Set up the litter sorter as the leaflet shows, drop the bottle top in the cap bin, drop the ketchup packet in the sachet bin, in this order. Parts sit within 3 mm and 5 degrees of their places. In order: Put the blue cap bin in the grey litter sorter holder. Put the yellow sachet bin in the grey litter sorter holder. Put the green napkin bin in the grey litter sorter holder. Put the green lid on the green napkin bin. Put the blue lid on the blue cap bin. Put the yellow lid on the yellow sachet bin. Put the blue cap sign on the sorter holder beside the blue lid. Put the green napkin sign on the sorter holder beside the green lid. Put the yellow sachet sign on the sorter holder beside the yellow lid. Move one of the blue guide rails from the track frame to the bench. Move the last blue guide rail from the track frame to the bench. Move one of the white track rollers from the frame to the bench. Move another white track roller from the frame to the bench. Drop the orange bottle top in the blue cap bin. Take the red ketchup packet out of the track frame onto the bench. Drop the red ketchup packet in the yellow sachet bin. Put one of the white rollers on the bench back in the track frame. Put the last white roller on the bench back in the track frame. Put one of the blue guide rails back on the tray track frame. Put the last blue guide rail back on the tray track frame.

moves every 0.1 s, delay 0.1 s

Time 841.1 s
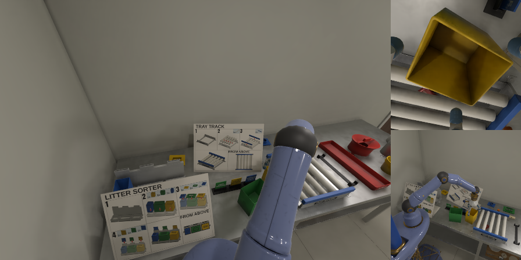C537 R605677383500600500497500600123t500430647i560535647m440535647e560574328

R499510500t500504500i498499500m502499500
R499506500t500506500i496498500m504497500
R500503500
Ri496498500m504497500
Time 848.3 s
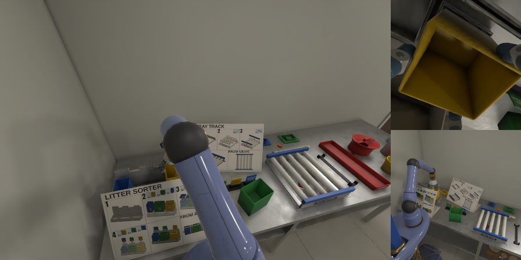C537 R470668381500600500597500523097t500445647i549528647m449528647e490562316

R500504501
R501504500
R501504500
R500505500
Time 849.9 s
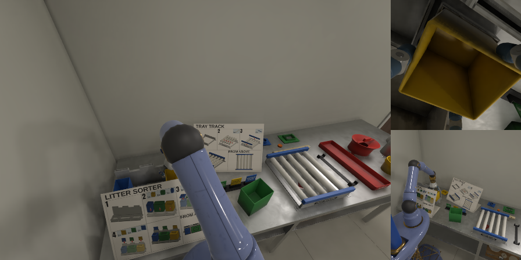C537 R470677381500600499597501523097t500445647i549528647m450528647e489566319

R500504500
R500504500
R500505500m524494498
R500504501
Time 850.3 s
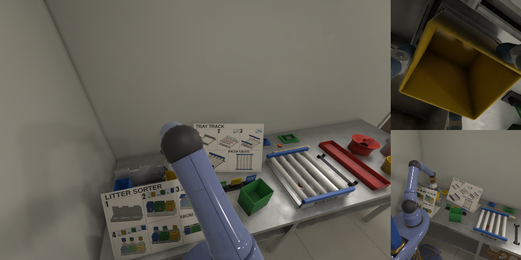C537 R470679381500600499597501524097t500445647i549528647m449528647e488567320

R500499500t500507500
hold
hold
Rm524494498
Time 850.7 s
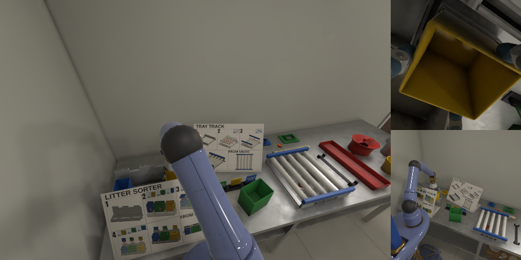C537 R470679381500600499597500524097t500445647i549528647m450529647e488567319

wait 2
Rt500504500i487496500m513496500
Rt500501500i499500500m501500500
Rt500499500i501500500m499500500
Rt500498500i501501500m499501500
Rt500497500i502501500m499501500
R500500501t500497500i502501500m499502500
Rt500497500i504502500m498502500
Rm498502500
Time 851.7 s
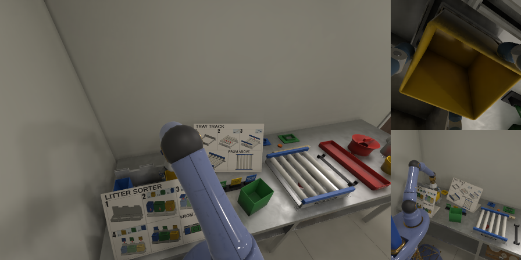C537 R470679381500600499597501523104t500440647i551529647m446531647e488567320

Ri505502500
Ri505502499m501500500
R501499501i505503499
R501497501i505503499m501499500
R500491500i506503499
R500482500
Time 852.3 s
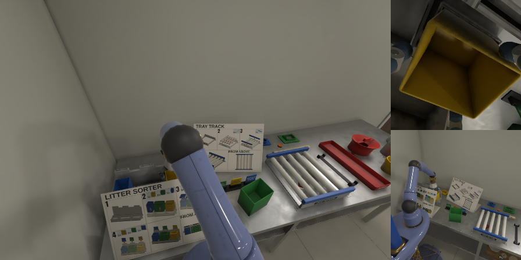C537 R470677381500600499597501523106t500440647i552531647m446531647e489566319

R500473501i506501499
R500467501
R504468503
R513475505500499500500t500499500i499500500
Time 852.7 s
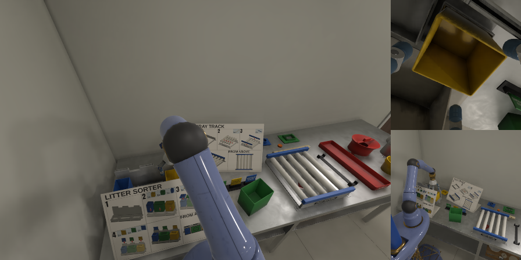C537 R471665381500600499597501524109t500440647i557532646m446531647e491560315

R525483509500498500500t500493500i501502500m496503500
R538490512500497500500t500491500i503503500m494504500
R547494513500497500500m494504500
R551497511499497500500
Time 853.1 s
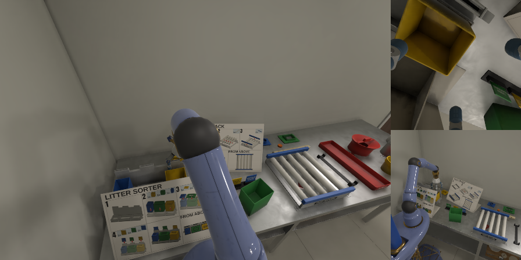C537 R486659386499600500596501527121t500432647i559534646m441534647e499558316

R552499508500497500500
R552500506500496500500
R552501503500496499500
R552503499500497499500
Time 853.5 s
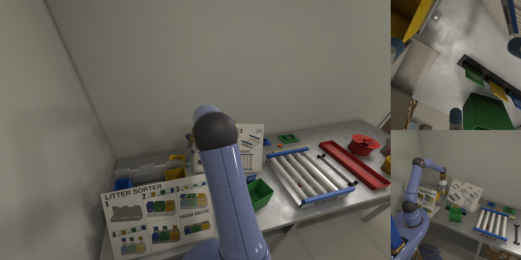C537 R509659388499600499594501533123t500431647i560535646m440535647e508556318

R551504495500497500500
R550504490500496500500
R549504486500496499500
R548503483500496499500
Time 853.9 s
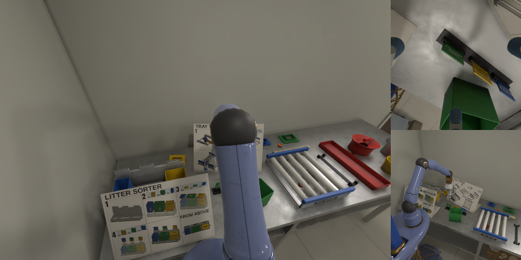C537 R531661384499600499592501538123t500431647i560535646m440535647e518554318

R547503479500496500500
R546505475500496500500
R543507472500497499500
R541507470500497499500
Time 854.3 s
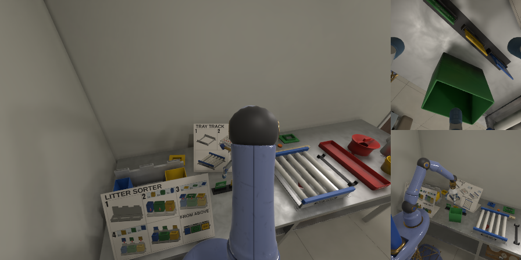C537 R551664374499600500590501543123t500431647i560535646m440535647e526551314

R538509469500497500500
R533511471500497500500
R525511477
R515510485499499499500
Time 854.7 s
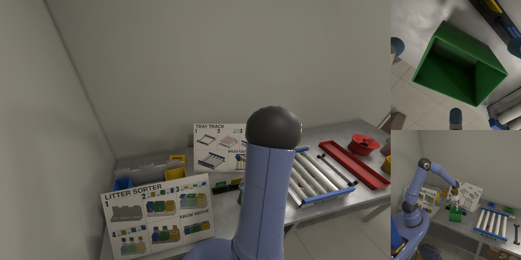C537 R565668362499600500588500547123t500431647i560535646m440535647e533550311

R508509491
R504506495
R502502498500500500500
hold
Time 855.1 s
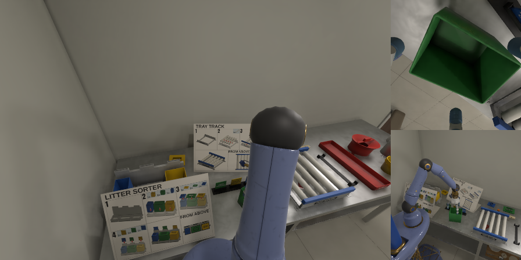C537 R567671359500600500588500547123t500431647i560535646m440535647e535551312

hold
R499507500
R499513500501500499500
R500515500
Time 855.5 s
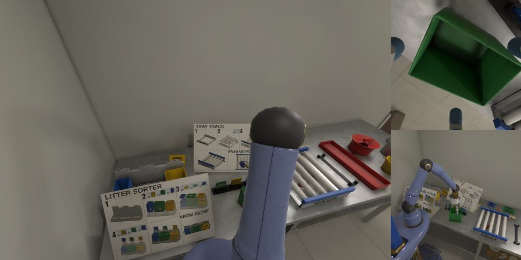C537 R567675359500600500588499547123t500431647i560535646m440535647e535552314

R500514500
R500512500
R500510501t500503500i497498500m502499500
R500506500t500506500i495497500m504498500
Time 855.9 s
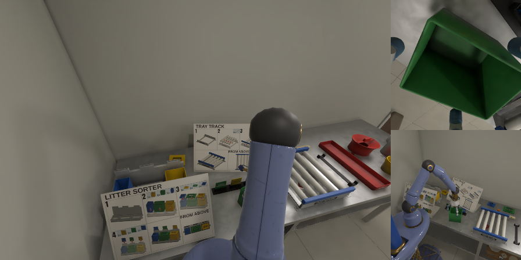C537 R567679359500600500588499547122t500431647i560534646m440535647e536554317

R501503500i495497500
Ri496498500m504498500
Rm503498500
Rt500503500i496498500m505497500
Rt500509500i492496500m509495500
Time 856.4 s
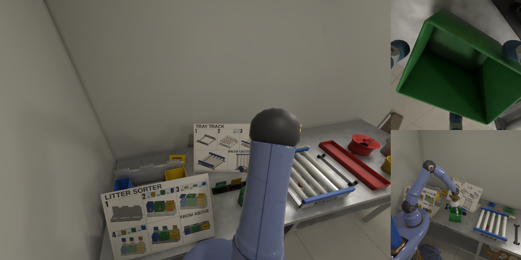C537 R567680359501600500588499547111t500437647i555531646m445532647e537554317

Rt500510500i489494500m510494500
Rt500508499i489494500m501500500
Rt500498500i495497501m505498501
Rt500504500i488493500m513493500
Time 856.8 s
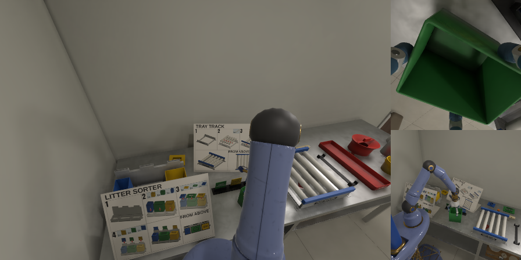C537 R567680359501600500588499547101t500442647i549529646m447530646e537554317

Rt500510500i482490499m523487499
Rt500513500i480490498m523488498
hold
Ri480492498m521490498
hold
R499497500
R499494499
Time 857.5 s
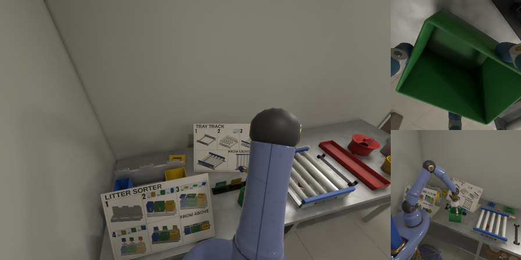C537 R567680359500600500588499547099t500442647i549527646m449528647e536554317

R500491499
R500488500
R500487501i479493498
R500488500
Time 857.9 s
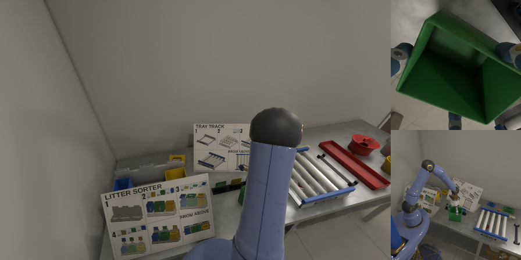C537 R567676359501600500588499548099t500442647i549527646m449528647e535552314

R500492500
hold
hold
hold
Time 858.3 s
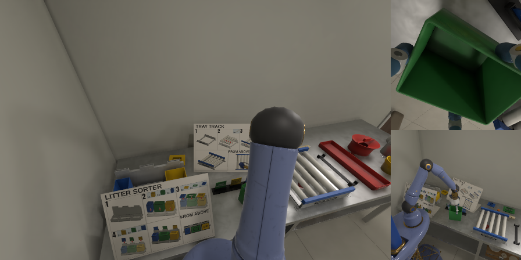C537 R567673359500600500588499547098t500442647i549527646m449528647e535551313

R500489500
R499477501
R498468502
R496465505
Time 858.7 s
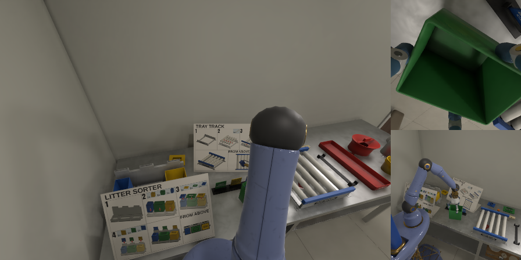C537 R567667359501600501588499547098t500442647i549527646m449528647e533548308

R489468515
R480474526499501500500
R472479534499502500500
R467482537500502500500
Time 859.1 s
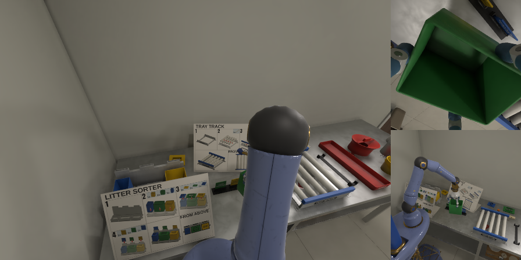C537 R561654367501600500589499546098t500443647i549527646m449528647e529547307

R465482537501502500500
R463482536501502501500
R462485533500502501500
R461487532500502500500i479494498m522491498
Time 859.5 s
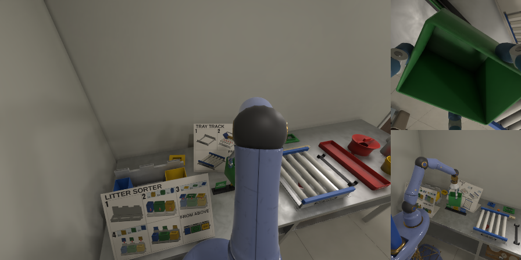C537 R545646383500600500590500544098t500443647i549527646m449528647e523551313

R458487530501502500500
R456487527501503500500
R455489523500503500500
R453491520500503501500
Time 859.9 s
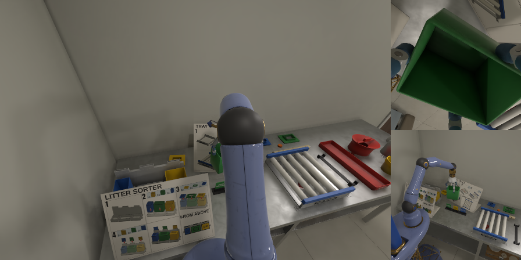C537 R527641396501600500592499540098t500443647i549528646m449528647e516556320

R451491516501503501500
R449490511501502500500
R448489505500502500500
R448489501500503501500
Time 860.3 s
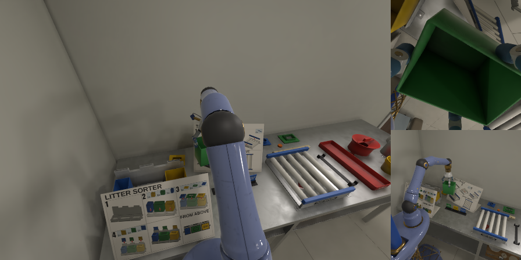C537 R505637402501600500593500536098t500443647i549528646m449528647e507560323

R448489497501503501500
R448489493501503500500
R449489489500503500500i479493498m524491498
R450489485
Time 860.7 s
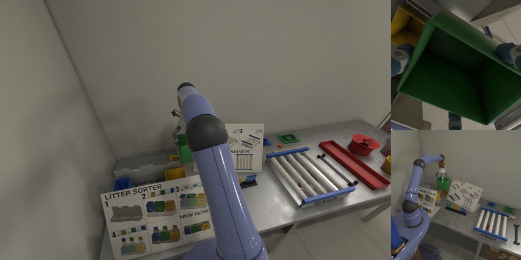C537 R482632400500600500595500532098t500443647i549528646m449528647e499562321

R451489481500502501500
R452490478500503500500m523492498
R453491475500502500500
R455494473500502501500
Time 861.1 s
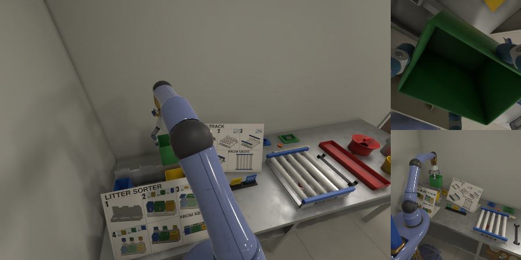C537 R460628392501600500596499528098t500443647i549528646m449528647e491562316

R459499472500502501500
R462507473500502500500
R467520476
R474533478499501500500
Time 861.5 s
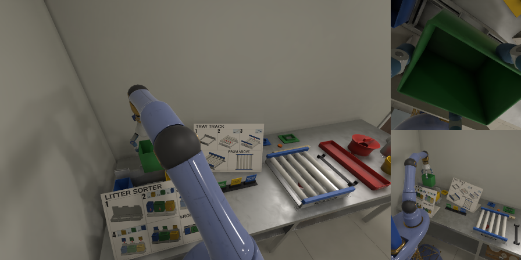C537 R442630380500600500597500525098t500444647i549528646m449528647e484562310

R482543482499501501500
R487548486500501501500
R492547491t499509500i478493498m524492498
R496543495
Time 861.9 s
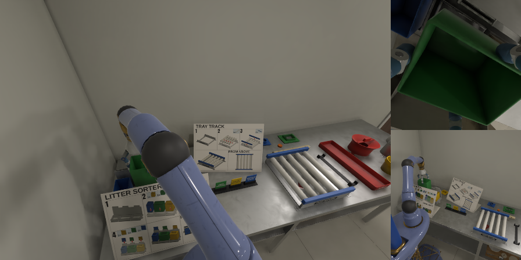C537 R435649373500600500597500524098t500444647i549528646m449528647e479565309

R498535497
R499528498
R499519499
R500511500
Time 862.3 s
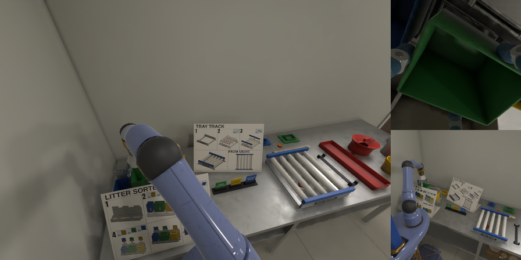C537 R434664372500600499597500524098t500444647i549528646m449528647e476569311

R500505500
R500503500
hold
hold
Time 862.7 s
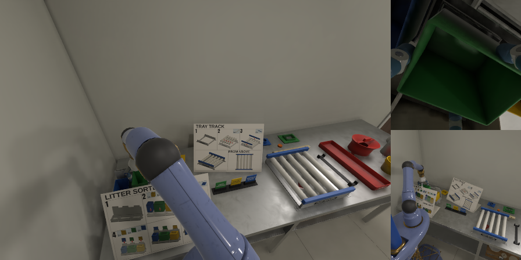C537 R433667372500600500597500524098t500444647i549528646m449528647e476570312

hold
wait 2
R500501500
R500504501
R499505501500500499500
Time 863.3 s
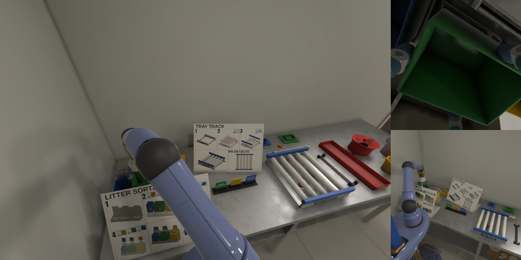C537 R433668372500600500597500524098t500444647i549528646m449528647e476570312

R499504500
R500503499t499509500m523493498
R501503499
R500504500
